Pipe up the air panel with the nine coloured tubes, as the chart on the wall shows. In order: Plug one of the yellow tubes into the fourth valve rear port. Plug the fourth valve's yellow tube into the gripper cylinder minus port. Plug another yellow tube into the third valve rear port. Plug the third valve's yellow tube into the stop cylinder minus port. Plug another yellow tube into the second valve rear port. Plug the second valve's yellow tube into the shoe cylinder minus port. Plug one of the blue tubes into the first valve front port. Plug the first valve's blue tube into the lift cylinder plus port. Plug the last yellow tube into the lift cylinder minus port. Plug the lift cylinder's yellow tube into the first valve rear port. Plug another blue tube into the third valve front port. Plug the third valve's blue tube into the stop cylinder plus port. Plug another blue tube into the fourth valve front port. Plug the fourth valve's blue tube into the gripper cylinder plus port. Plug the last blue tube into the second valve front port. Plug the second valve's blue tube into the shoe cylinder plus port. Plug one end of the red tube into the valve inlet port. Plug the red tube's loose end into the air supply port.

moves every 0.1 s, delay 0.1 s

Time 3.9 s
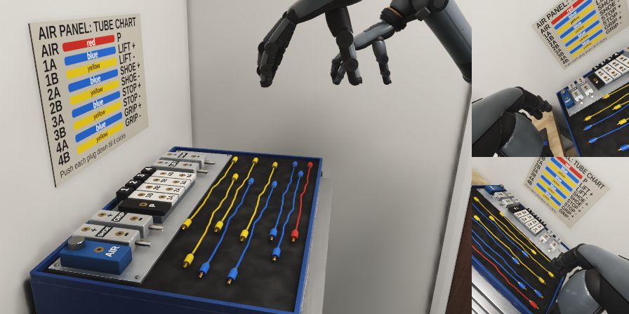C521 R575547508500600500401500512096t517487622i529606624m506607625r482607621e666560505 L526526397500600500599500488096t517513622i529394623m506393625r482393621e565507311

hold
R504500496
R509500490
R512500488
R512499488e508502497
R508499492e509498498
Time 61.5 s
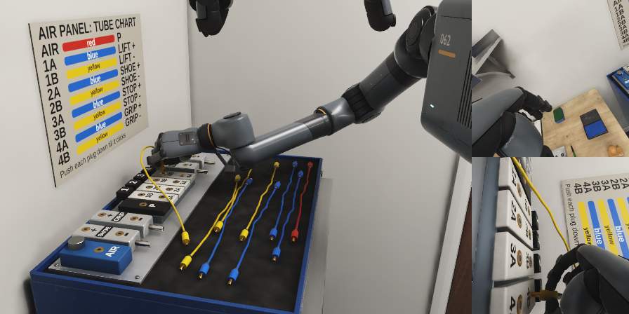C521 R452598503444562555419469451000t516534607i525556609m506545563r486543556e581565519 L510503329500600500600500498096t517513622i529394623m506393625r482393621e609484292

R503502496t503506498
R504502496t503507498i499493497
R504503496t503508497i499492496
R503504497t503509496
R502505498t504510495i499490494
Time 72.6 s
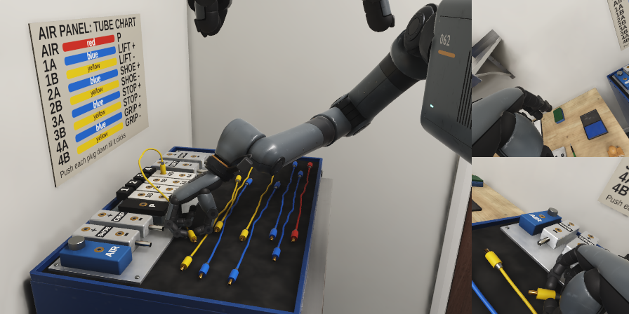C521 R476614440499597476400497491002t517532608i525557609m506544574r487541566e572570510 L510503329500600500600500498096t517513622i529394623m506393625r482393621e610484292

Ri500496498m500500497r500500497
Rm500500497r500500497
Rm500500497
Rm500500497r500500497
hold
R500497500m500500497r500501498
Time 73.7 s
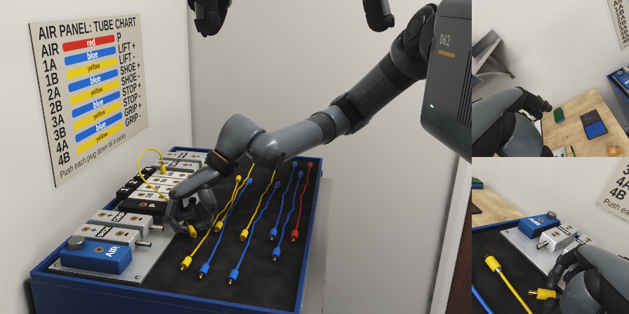C521 R476611439499597476400497492001t517533607i525557608m506544566r487542559e571569511 L510503329500600500600500498096t517513622i529394623m506393625r482393621e610484292

R500485500
R501487500
R500493500
R500498500
hold
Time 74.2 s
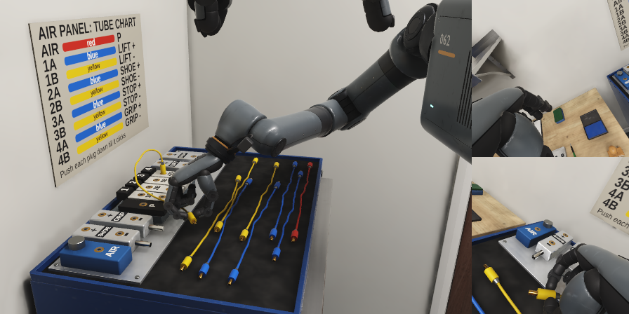C521 R476604440499597476400496492001t517533607i525557608m506544565r487542558e570567512 L510503329500600500600500498096t517513622i529394623m506393625r482393621e610484292

hold
R497488500503499501500t501505498i500496498
R494474500506498503500t501507497i500493497
R491463499510497505500t501508497m500501499r500500499
R488461498514497506500
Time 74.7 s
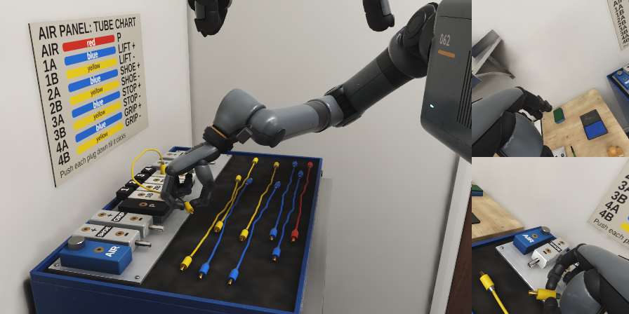C521 R474597440496598482401494489000t517533607i525556608m506544565r487542558e567565512 L510503329500600500600500498096t517513622i529394623m506393625r482393621e610484292

R484469498519496509500
R480479497522495511500i499493496m500500499r500501499
R478486497523494513500
R478488498523494514500
R478489498522495514500
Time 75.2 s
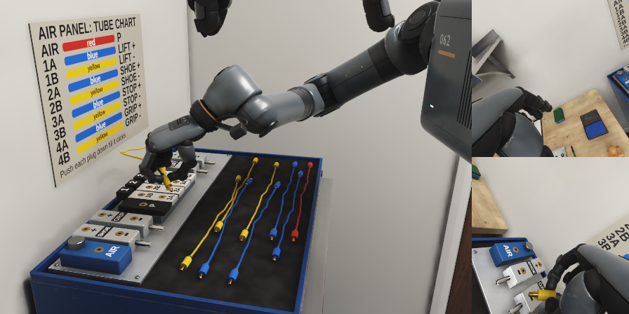C521 R462583440477595519405482476000t516534607i525556609m506545564r486543557e553557508 L510503329500600500600500498096t517513622i529394623m506393625r482393621e610484292

R478490498521495514500e483488491
R479494499520494514500
R481499500518495513500
R486512502513496511500
R491524504509497508500
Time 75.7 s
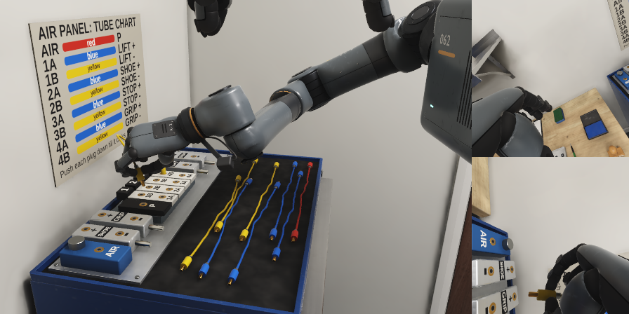C521 R450579441452573549414472458000t516534607i525556609m506545563r486543557e544552503 L510503329500600500600500498096t517513622i529394623m506393625r482393621e610484292

R494531506506498505500
R495531506505499504500
R496528505504499504500e503506497
R497524503503499503500
R499513501
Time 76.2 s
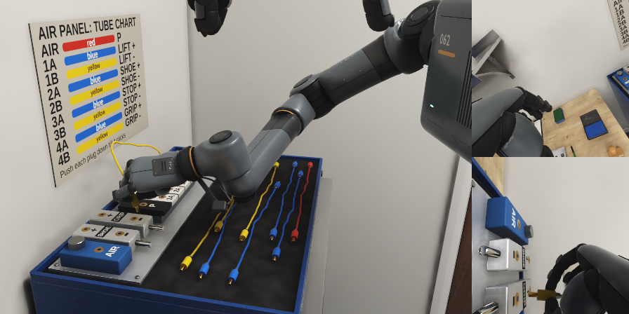C521 R446594444445563555418470452000t516534607i525556609m506545563r486543557e546557500 L510503329500600500600500498096t517513622i529394623m506393625r482393621e610484292

R500504500
R500500501
hold
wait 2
R497501503501500502500t503509496i499491495
R494503505501500503500t503510496
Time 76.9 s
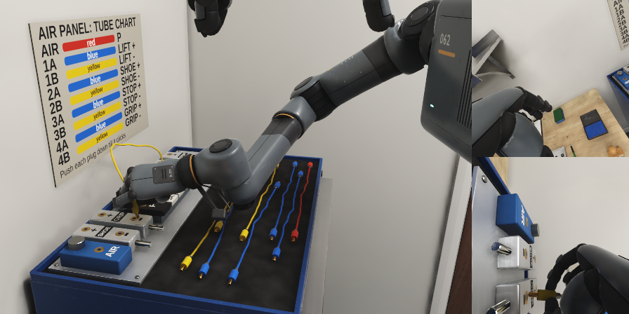C521 R446596445444562555418469451000t516534607i525556609m506545563r486543557e547558500 L510503329500600500600500498096t517513622i529394623m506393625r482393621e610484292

R495503504501500502500i499490495
R497502502
R498501501
R498501502
R498501502
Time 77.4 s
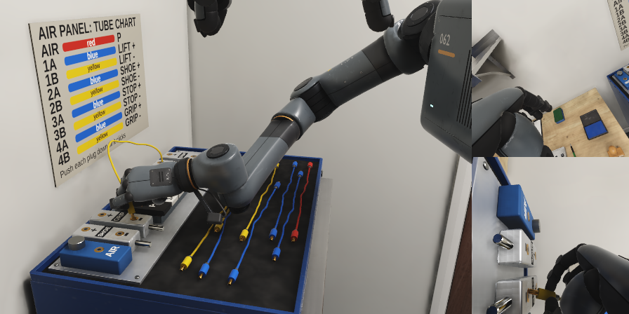C521 R444597446442559556419468451000t516534607i525556609m506545563r486543557e546558499 L510503329500600500600500498096t517513622i529394623m506393625r482393621e610484292

R498501502
R498501502
R498502501
R500501499
R503500497
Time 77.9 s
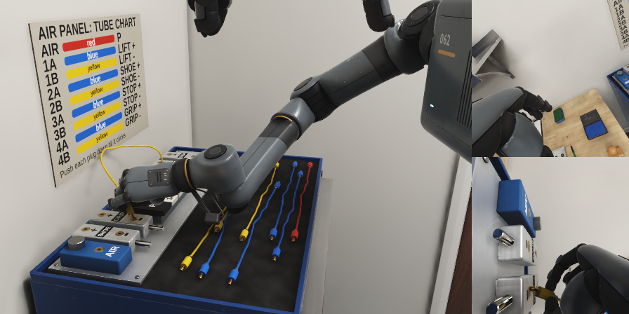C521 R443598447442559556419468451000t516534607i525556610m506545563r486543557e546558499 L510503329500600500600500498096t517513622i529394623m506393625r482393621e610484292

R505500497
R505500496
R505500496
R505500497
R504500497
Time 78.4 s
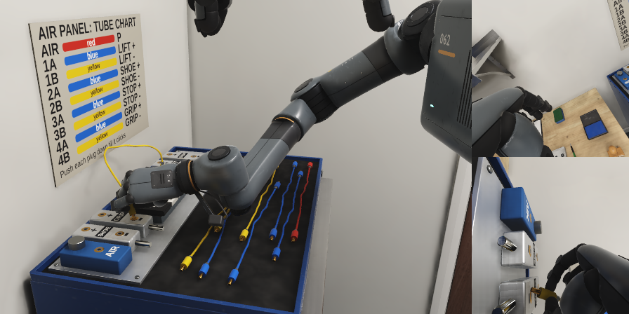C521 R445598445442559556419468451000t516534607i525556610m506545563r486543557e547559499 L510503329500600500600500498096t517513622i529394623m506393625r482393621e610484292

R503501497i499490493
R502504498
R501505500
hold
R500503500
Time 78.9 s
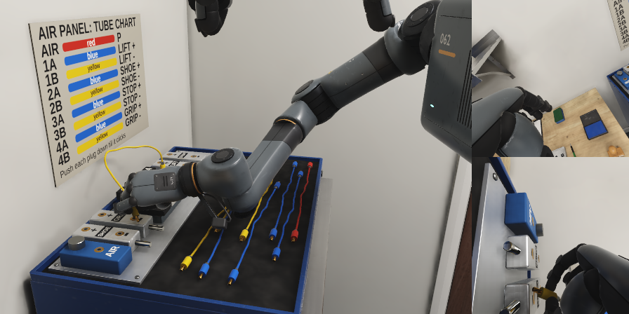C521 R446599444442559556419468451000t516535607i525556609m506545563r486543557e547560499 L510503329500600500600500498096t517513622i529394623m506393625r482393621e610484292

hold
R500503500
hold
R501499500
R501496500t505509497
